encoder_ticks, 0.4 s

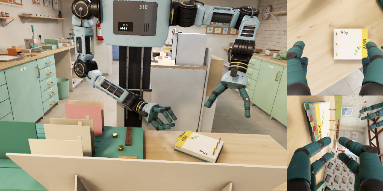R joints -4 7 -61 80 -136 -16 134, 343 168 76, 64 76 -13, 2 15 99, 13, tips 19 -15 131, 19 14 131, -19 14 131, -19 -14 131. L joints 67 92 -91 119 -99 44 -95, 426 348 180, 36 -23 -91, -54 -84 0, 112, tips 18 66 131, 19 -66 131, -19 -66 131, -19 66 131. Torso joints 834. Base. Camera 1062 40 441, -94 2 -33, 0 100 4
2005,2130,1357,2953,506,1870,3570,13,19,-15,131,19,14,131,-19,14,131,-19,-14,131,2813,3095,1014,3405,917,2550,971,112,18,66,131,19,-66,131,-19,-66,131,-19,66,131,834,0,0,2048

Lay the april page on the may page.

1988,2273,1457,3256,481,2190,3508,12,19,-14,131,19,14,130,-19,14,131,-19,-14,131,2813,3095,1014,3404,918,2549,970,112,18,66,132,19,-66,131,-19,-66,131,-19,66,131,834,0,0,2048
